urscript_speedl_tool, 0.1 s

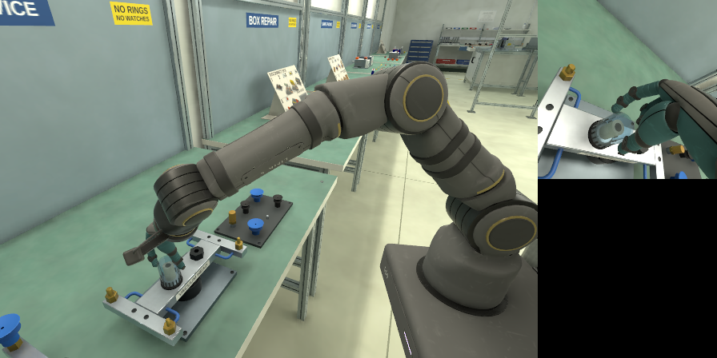R -182 373 372, 0 100 0, -66 0 75, 13, tips -4 21 105, 29 55 105, 6 38 58. Base. Camera 1301, 0 48 88, 100 0 0

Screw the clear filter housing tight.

speedl(in_tool([0.000, 0.000, 0.000, 0.00, 0.00, 0.00]), a=5)
rq_move(255)
set_thumb([0.036, -0.012, 0.011])
set_index([0.000, 0.000, 0.000])
set_middle([0.000, 0.000, 0.000])
set_base([0.000, 0.000, 0.00])
